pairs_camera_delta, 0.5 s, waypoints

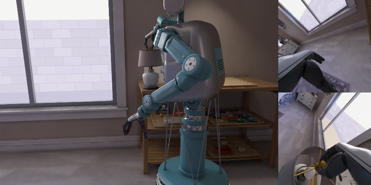R 84 -353 1703, 2 97 22, -87 -9 48, 17, tips 15 29 124, 25 60 126, 6 61 125. L -17 221 1141, 2 98 22, 85 10 -52, 96, tips 15 12 123, 21 -106 124, 4 -106 125. Base. Camera 1097, -2 -98 -22

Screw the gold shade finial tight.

R: position x=+2 y=+1 z=+2 rotation rx=+1.5 ry=+59.0 rz=+13.6 grip=-15 thumb thumb_x=+2 thumb_y=+11 thumb_z=-2 index index_x=-2 index_y=-7 index_z=-2 middle middle_x=+0 middle_y=-4 middle_z=-1 | L: position x=+0 y=+0 z=+0 | base forward=+0 left=+0 turn_left=+0.0
